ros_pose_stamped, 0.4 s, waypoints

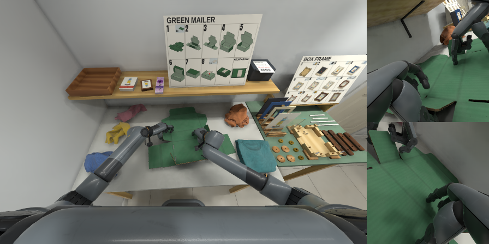R 499 -92 20, 2 1 -100, 93 36 3, 61, tips 17 -6 124, 28 100 125, 6 44 75, -13 40 66. L 537 96 32, 8 -39 -92, -72 62 -32, 17, tips 19 -23 107, 26 -69 109, 6 -43 74, -13 -40 67. Base. Head 0 53. Camera 124 0 715, 60 0 -80, 0 -100 0
right_pose: {position: {x: 0.4993, y: -0.0923, z: 0.0199}, orientation: {x: 0.567, y: 0.823, z: 0.012, w: 0.006}}
right_gripper: {position: 0.0611}
right_thumb: {thumb_x: 0.0166, thumb_y: -0.0059, thumb_z: 0.1238}
right_index: {index_x: 0.0284, index_y: 0.0997, index_z: 0.1248}
right_middle: {middle_x: 0.0056, middle_y: 0.0437, middle_z: 0.0747}
right_ring: {ring_x: -0.0131, ring_y: 0.0403, ring_z: 0.0664}
left_pose: {position: {x: 0.5367, y: 0.0959, z: 0.0318}, orientation: {x: 0.389, y: -0.898, z: 0.200, w: 0.043}}
left_gripper: {position: 0.0167}
left_thumb: {thumb_x: 0.0185, thumb_y: -0.0231, thumb_z: 0.1073}
left_index: {index_x: 0.0260, index_y: -0.0695, index_z: 0.1093}
left_middle: {middle_x: 0.0056, middle_y: -0.0430, middle_z: 0.0735}
left_ring: {ring_x: -0.0131, ring_y: -0.0402, ring_z: 0.0665}
base: {forward: 0.0000, left: 0.0000, turn_left: 0.000}
head: {pan: 0.000, tilt: 0.926}

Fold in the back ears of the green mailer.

right_pose: {position: {x: 0.4993, y: -0.0923, z: 0.0079}, orientation: {x: 0.566, y: 0.824, z: 0.010, w: 0.007}}
right_gripper: {position: 0.0652}
right_thumb: {thumb_x: 0.0166, thumb_y: -0.0089, thumb_z: 0.1228}
right_index: {index_x: 0.0292, index_y: 0.1010, index_z: 0.1247}
right_middle: {middle_x: 0.0056, middle_y: 0.0436, middle_z: 0.0742}
right_ring: {ring_x: -0.0133, ring_y: 0.0403, ring_z: 0.0660}
left_pose: {position: {x: 0.5367, y: 0.0759, z: 0.0618}, orientation: {x: 0.382, y: -0.900, z: 0.205, w: 0.043}}
left_gripper: {position: 0.0154}
left_thumb: {thumb_x: 0.0186, thumb_y: -0.0236, thumb_z: 0.1069}
left_index: {index_x: 0.0263, index_y: -0.0696, index_z: 0.1094}
left_middle: {middle_x: 0.0056, middle_y: -0.0424, middle_z: 0.0736}
left_ring: {ring_x: -0.0133, ring_y: -0.0401, ring_z: 0.0662}
base: {forward: 0.0002, left: 0.0000, turn_left: 0.001}
